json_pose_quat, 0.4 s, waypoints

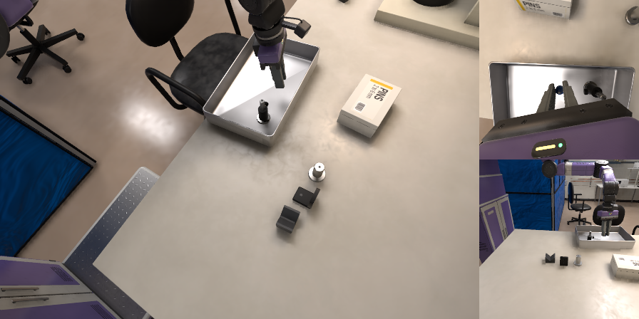R 712 -400 76, 6 -16 -99, -94 -34 0, 19. Camera 260 -643 663, 29 32 -90, 54 -83 -12
{"arm": {"position": [0.712, -0.400, 0.076], "rotation": [0.048, 0.817, -0.571, 0.070], "gripper": 0.019}}

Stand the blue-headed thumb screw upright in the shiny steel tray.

{"arm": {"position": [0.712, -0.400, 0.025], "rotation": [0.049, 0.818, -0.569, 0.071], "gripper": 0.000}}
